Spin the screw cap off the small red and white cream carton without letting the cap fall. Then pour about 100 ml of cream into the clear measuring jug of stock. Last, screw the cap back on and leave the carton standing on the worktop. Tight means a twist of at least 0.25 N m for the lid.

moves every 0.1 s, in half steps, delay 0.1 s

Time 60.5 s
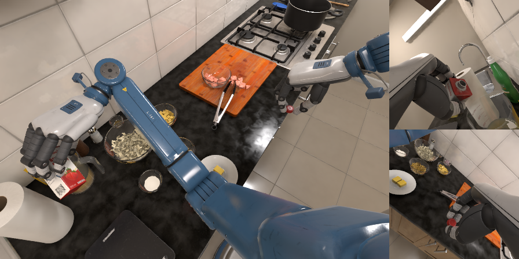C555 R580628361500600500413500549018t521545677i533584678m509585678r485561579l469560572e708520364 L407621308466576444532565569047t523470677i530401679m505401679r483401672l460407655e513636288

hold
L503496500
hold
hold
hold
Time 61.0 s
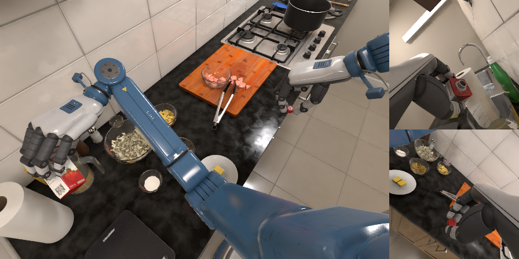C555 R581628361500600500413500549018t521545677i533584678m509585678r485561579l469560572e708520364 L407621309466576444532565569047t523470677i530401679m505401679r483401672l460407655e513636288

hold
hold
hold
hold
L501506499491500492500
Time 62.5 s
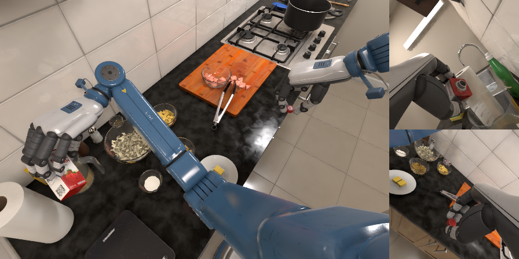C555 R581628361500600500413500549018t520545677i533584678m509586678r485561579l469560572e708520364 L407624308474572436540568561047t523470677i530401679m505401679r483401672l460407655e511635289

hold
hold
hold
hold
hold
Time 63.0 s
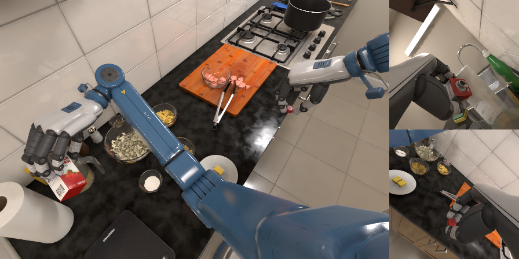C555 R581628361500600500413500549018t520545677i533584678m509586678r485561579l469560572e708520364 L407625308477570433542569558047t523470677i530401679m506401679r483401672l460407655e511635289

L503496500494500495500
L501496501488500489500
L500498500485500486500
L500498500487500488500
L500498500488500486500
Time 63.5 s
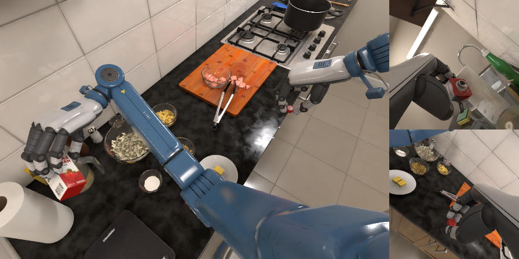C555 R581628361500600500413500549018t520545677i533584678m509586678r485561579l469560572e708520364 L407625308481567428547571553047t523470677i530401679m506401679r483401672l460407655e509634290

L501496501488500486500
L500498500488500486500
L501498501488500489500
L500496500493502493500
hold
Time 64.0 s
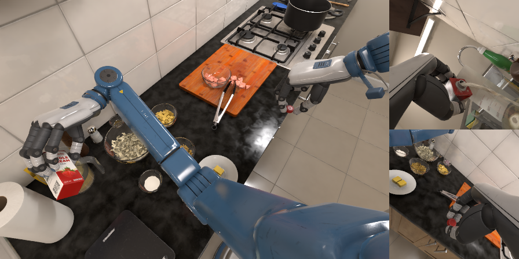C555 R581628361500600500413500549018t520545677i533584678m509586678r485561579l469560572e708520364 L407625309489560421554571546047t523470677i530401679m506401679r483401672l460407655e507633291

hold
L504496498
hold
hold
hold
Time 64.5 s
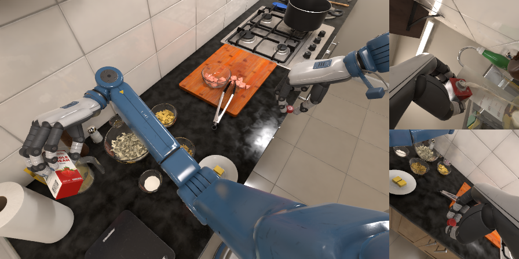C555 R581628361500600500413500549018t520545677i533584678m509586678r485561579l469560572e708520364 L407625309488560421555570545047t523470677i530401679m506401679r483401672l460407655e508634290

hold
Rt502508498
hold
hold
hold
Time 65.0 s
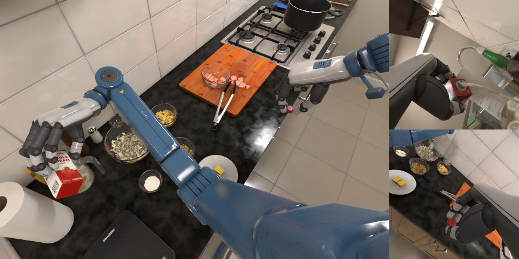C555 R581628361500600500413500549018t521545677i533584678m509586678r485561579l469560572e708520364 L407625309488560421555570545047t523470677i530401679m506401679r483401672l460407655e508634290

hold
hold
hold
hold
hold
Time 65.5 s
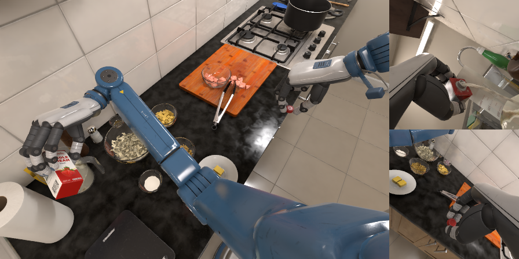C555 R581628361500600500413500549018t521545677i533584678m509586678r485561579l469560572e708520364 L407625309488560421555570545047t523470677i530401679m506401679r483401672l460407655e508634290

hold
hold
hold
hold
hold
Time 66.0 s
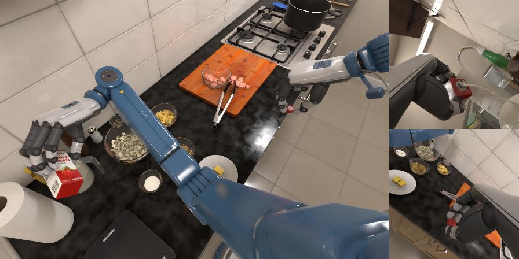C555 R581628361500600500413500549018t521545677i533584678m509586678r485561579l469560572e708520364 L407625309488560421555570545047t523470677i530401679m506401679r483401672l460407655e507634290

hold
hold
hold
hold
hold
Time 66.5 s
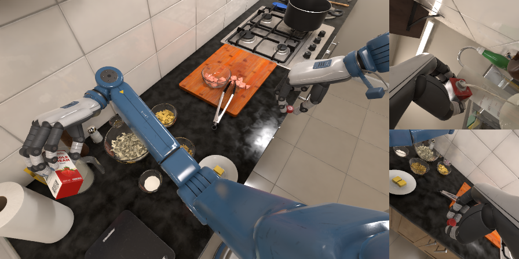C555 R581628361500600500413500549018t521545677i533584678m509586678r485561579l469560572e708520364 L407625309488560421555570545047t523470677i530401679m506401679r483401672l460407655e507634290

hold
L503496497501498501500
L504494496509498508500
L505492494519500518500
L508492494523500525500
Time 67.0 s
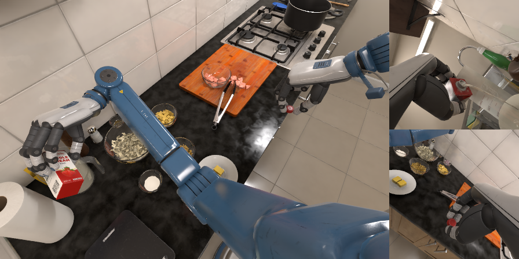C555 R581628361500600500413500549018t521545677i533584678m509586678r485561579l469560572e708520364 L407625309488561422553570547047t523470677i530401679m506401679r483401672l460407655e508633291

L510492493523500525500
L508486494523500525500
L505484494523500522500
L504486496515500514500
hold
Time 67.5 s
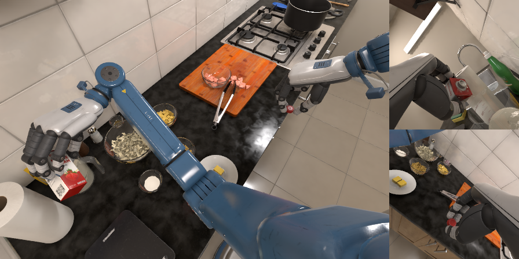C555 R581628361500600500413500549018t521545677i533584678m509586678r485561579l469560572e708520364 L407624308472573438538568563047t523470677i530401679m506401679r483401672l460407655e512636288

hold
L501496499500498500500
hold
hold
hold
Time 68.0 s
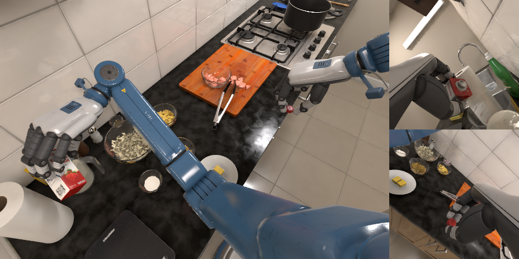C555 R581628361500600500413500549018t521545677i533584678m509586678r485561579l469560572e708520364 L407623308472574439537567564047t523470677i530401679m506401679r483401672l460407655e512635289

hold
hold
hold
hold
hold
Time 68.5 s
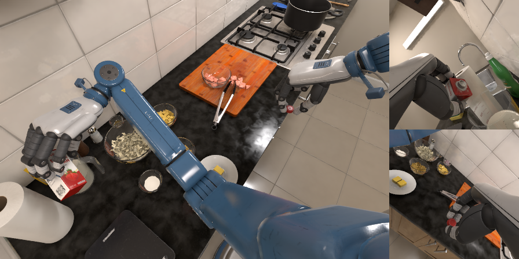C555 R581628361500600500413500549018t521545677i533584678m509586678r485561579l469560572e708520364 L407623308472574439537567564047t523470677i530401679m506401679r483401672l460407655e512635289

hold
L504494498503500503500
L506490500506500505500
L506484500510500512500
L508478500515500516500
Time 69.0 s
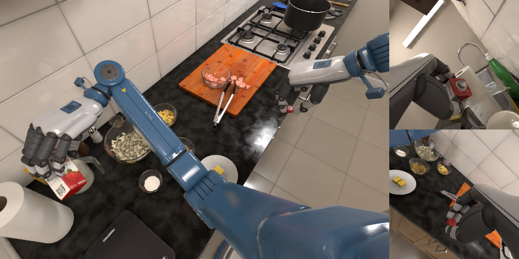C555 R581628361500600500413500549018t521545677i533584678m509586678r485561579l469560572e708520364 L407623308470575440536567565047t523470677i530401679m506401679r483401672l460407655e512636289

L510476501522500521500
L511474502526500525500
L510476504529500527500
L511478505526502527500
L517482511526506525500
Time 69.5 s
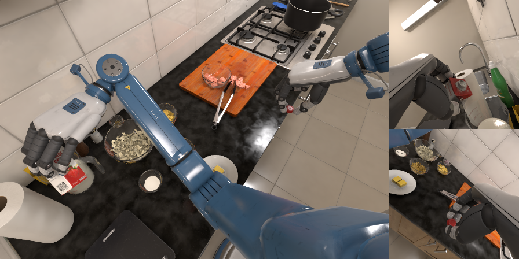C555 R581628361500600500413500549018t521545677i533584678m509586678r485561579l469560572e708520364 L408618310456578456524558578047t523470677i530401679m506401679r483401672l460407655e516637288

L523484513525508523500
L527484517526514522500
L532486522525520520500
L538488524525524518500e541518462
L539492526522526515500e524522445
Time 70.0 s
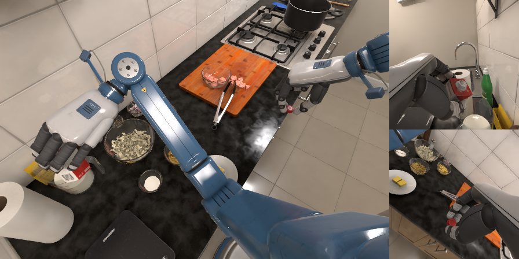C555 R581628361500600500413500549018t521545677i533584678m509586678r485561579l469560572e708520364 L412615316437575480523543588047t523470677i530401679m506401679r483401672l460407655e525640283

L541494527520528513500e508524433
L541498530520530511500e513522436
L544502533520532505500e516518439
L548504534517534502500e499516431
L549506535516536501500e498516429
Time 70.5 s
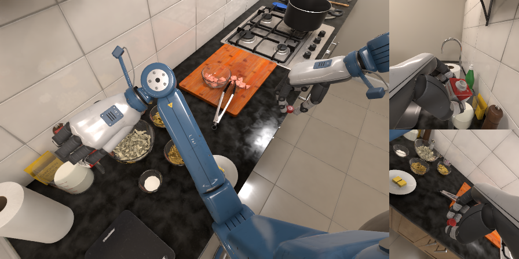C555 R581628361500600500413500549018t521545677i533584678m509586678r485561579l469560572e708520364 L422614326429569511541529587047t523470677i530401679m506401679r483401672l460407655e530646267

L549506535516536501500e505514433
L548506537517536499500e488510428
L548506537516536501500e453506412
L545508537516538501500e426500403
L545508537516538501500e412492404
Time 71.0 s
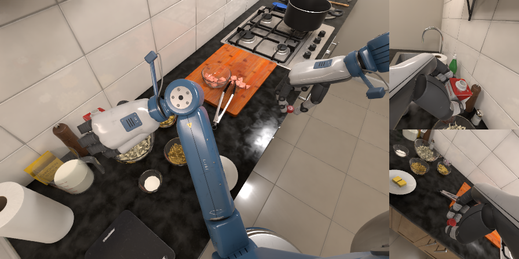C555 R581628361500600500413500549018t521545677i533584678m509586678r485561579l469560572e708520364 L435616337435564541565518574047t523470677i530401679m506401679r483401672l460407655e527649248

L545508537517538499500e418486412
L545508537517538499500e448488424
L547508538514540500500e474490434
Rt500508498 L551506537514540500500e485490440
L555502535511540500500e481488444
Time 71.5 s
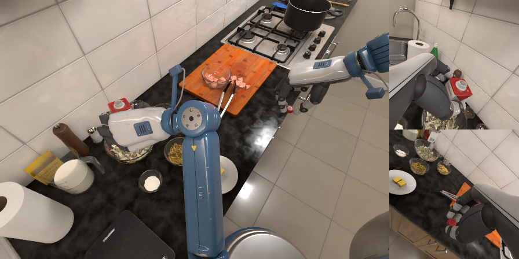C555 R581628361500600500413500549018t521545677i533584678m509586678r485561579l469560572e708520364 L447618349453556568585510551047t523470677i530401679m506401679r483401672l460407655e512646226

L560504532510538498500e477486448
L566504532508540497500e472484454
L569504532506540497500e466482457
L572502532504542496500e459482465
L572500532504542496500e454480470
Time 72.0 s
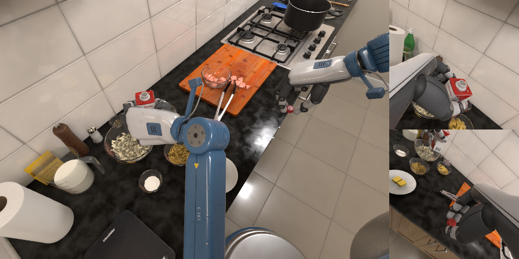C555 R581628361500600500413500549018t521545677i533584678m509586678r485561579l469560572e708520364 L465620359480551584598505521047t523470677i530401679m506401679r483401672l460407655e507643213

L572502532504542496500e450480475
L570502533506540497500e444476481
L572504532506540497500e439474486
L573506527504540498500e436472489
L574510517503542497500e434468485
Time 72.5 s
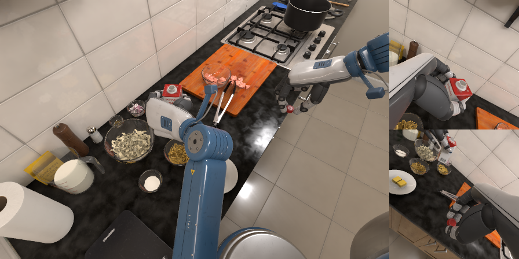C555 R581628361500600500413500549018t521545677i533584678m509586678r485561579l469560572e708520364 L485621368511547587599501487047t523470677i530401679m506401679r483401672l460407655e496638207

L578514507501542499500e434462480
L582520492501542499500e434458474
L586524482500542500500e434456474
L588528476500542500500e433454478
L588528476501540501500e432452488
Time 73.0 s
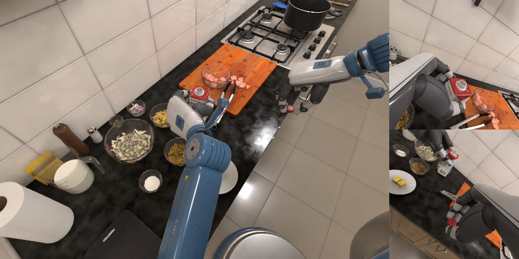C555 R581628361500600500413500549018t521545677i533584678m509586678r485561579l469560572e708520364 L507626368542546579589499454047t523470677i530401679m506401679r483401672l460407655e481629201

L586534476501540501500
R500500497 L584540475500538500500
R490500496 L578550475500536500500
R473500494 L571558474499530501500
R444498489 L557564477499524501500e478488512
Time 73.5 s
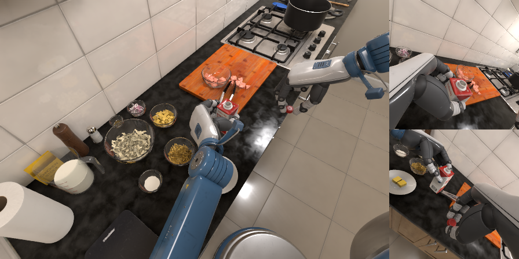C555 R579628361500600500413500549018t521545677i533584678m509586678r485561579l469560572e705520365 L532637361566545560567500426047t523470677i530401679m506401679r483401672l460407655e468619199

R417500486 L543564480500518500500e489496509
R398500484501500501500t502509498i499494498m500496499 L525556485500512500500e496500507
R390502482 L514542488e502504504
R397504481 L505526494
R409508483t501511497i499494498m500495498 L503516497500502503500
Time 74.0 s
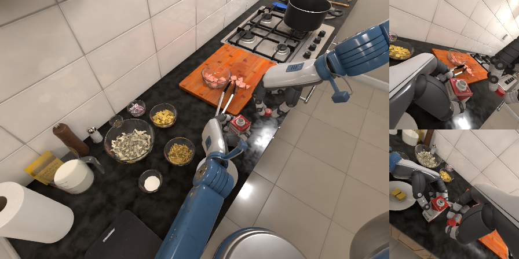C555 R556629358501600500413501549018t521545677i534583678m509586679r485561579l469560572e680524373 L541651356573545552558499419047t523470677i530401679m506401679r483401672l460407655e468620199

R433514487t501512497i499493498 L503506500
R452520490 L503502500
R473518494
R484510496m500494498
R496504496
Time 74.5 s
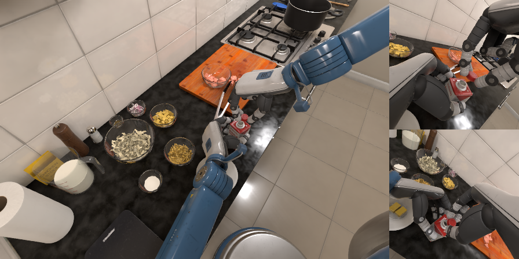C555 R542633356501600500413501549017t521545677i534583678m509586679r485561579l469560572e667530374 L541653356573545552558500418047t523470677i530401679m506401679r483401672l460407655e468620199

Rt501508498i498495498m500496498
hold
Ri499495498
R503498500
hold
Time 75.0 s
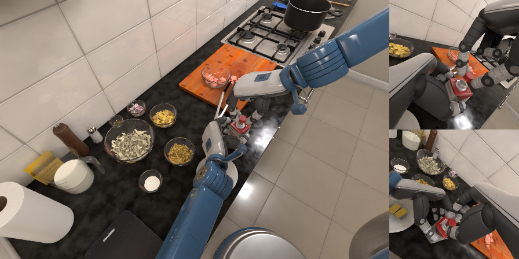C555 R541634356500600500413500549018t521545677i534583678m509585678r485561579l469560572e667530374 L541653356573546552558500418047t523470677i530401679m506401679r483401672l460407655e468620199

L503498497
hold
R501498499
hold
hold
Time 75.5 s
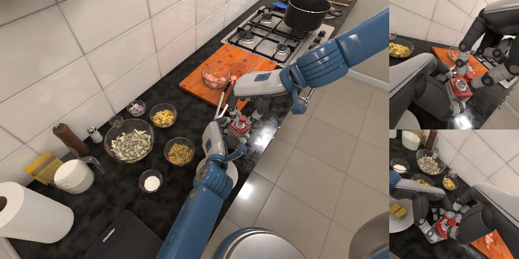C555 R541634356500600500413500549018t521545677i534583678m509586678r485561579l469560572e667530374 L541653356573546552558500418047t523470677i530401679m506401679r483401672l460407655e468620199

hold
R501504501497500497500
R497512503494500492500
R492518506491500486500
R489518503490500482500
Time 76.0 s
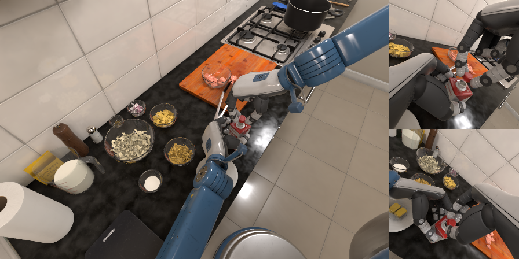C555 R541636356504600497413504549018t521545677i534583678m509586678r485561579l469560572e663529374 L541653356573546552558500418047t523470677i530401679m506401679r483401672l460407655e468620199

R490514505489500479500t502511497
R493510502489500479500t502512497i498494498m500495498e443468496
R497504500e465480497
R503502497498500496500i498493498
R510500495t501510497i499494498
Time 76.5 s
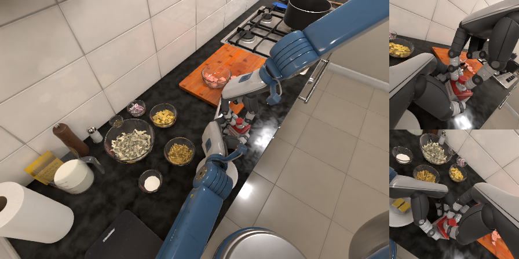C555 R539639357518598489415521548018t522545677i534583678m509586678r485561579l469560572e652523374 L541653356573546552558500418047t523470677i530401679m506401679r483401672l460407655e468620199

R511498497t501508498i499495498m500496499
R510498495
R508500494
R508500494501500501500
R508500494503500506500
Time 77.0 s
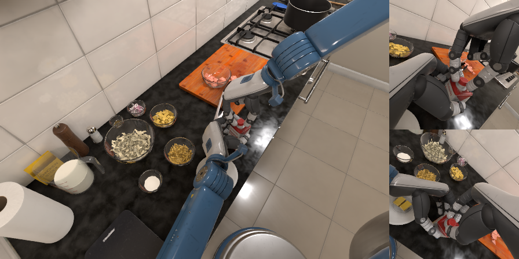C555 R541640356518598490415521548018t521545677i534583678m509586679r485561579l469560572e654523374 L541653356573546552558500418047t523470677i530401679m506401679r483401672l460407655e468620199

R510500495506500511500
R511502494509500517500
R511502494511500521500t501510497i499494498
R508502494511500521500t501512497i498493498m499495498
R506502497508500515500m499494497
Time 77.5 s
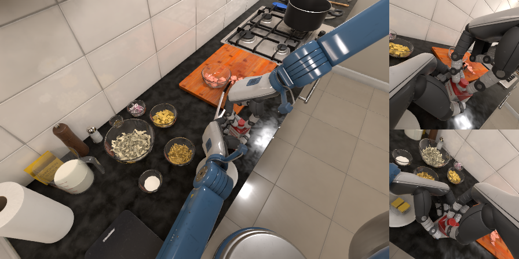C555 R542640356506600496413507549018t522545676i534584678m509586679r485561579l469560572e663531374 L541653356572546552558500418047t523470677i530401679m506401679r483401672l460407655e468620199

R501500499506500508500
hold
Rt500510497i499494498m500496498
Rt500509498m500497499
R503500500t500510497m500496498
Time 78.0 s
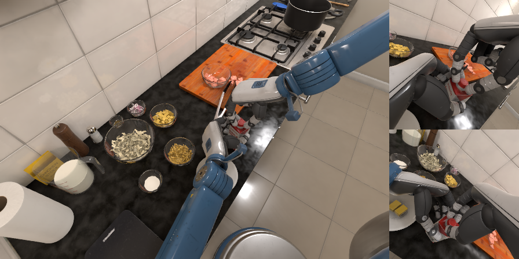C555 R541640356500600500413500549017t522545676i534583678m508585678r485561579l469560572e665534374 L541653356573546551558500418047t523470677i530401679m506401679r483401672l460407655e468620199

Rt501511497m500495498
R503498500499508501500t501512497i499494498
R501498499499524501500
R501500499500542500500
R500500497501560499500t500512497
